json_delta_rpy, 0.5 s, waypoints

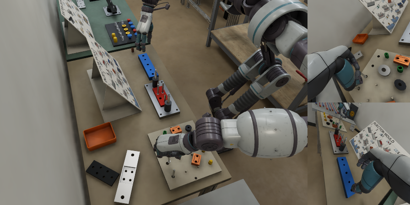R 611 -123 140, 1 -1 -100, 58 82 0, 71, tips 21 12 153, 34 103 155, 9 104 155. L 627 552 86, 1 0 -100, -94 35 0, 0, tips 24 -45 132, 28 -68 135, 9 -55 81. Base. Camera 756 941 885, -12 -64 -76, -98 18 0

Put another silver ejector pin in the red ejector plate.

{"right": {"position": {"x": 0.3, "y": -0.1, "z": 0.2}, "thumb": {"thumb_x": 0.1, "thumb_y": -0.2, "thumb_z": 0.0}, "index": {"index_x": 0.0, "index_y": 0.2, "index_z": 0.0}, "middle": {"middle_x": 0.0, "middle_y": 0.2, "middle_z": 0.0}}, "left": {"position": {"x": -0.9, "y": -6.5, "z": 5.4}, "rotation": {"roll": -0.1, "pitch": 0.1, "yaw": 0.0}, "thumb": {"thumb_x": 0.6, "thumb_y": -4.3, "thumb_z": -1.7}, "index": {"index_x": 0.9, "index_y": 4.6, "index_z": -2.0}, "middle": {"middle_x": 0.0, "middle_y": -1.0, "middle_z": -2.6}}, "base": {"forward": 0.0, "left": 0.1, "turn_left": 0.0}}
